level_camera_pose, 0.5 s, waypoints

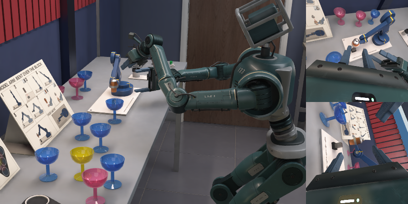R -60 663 2136, -87 -1 -50, 1 -100 0, 88. L -106 557 2022, -58 66 49, 64 0 77, 33. Base. Camera 798, 1 34 94, 100 -2 0
R485666784413499450501400500088 L473639755442566549564500577033 B500500500

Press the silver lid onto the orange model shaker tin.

done
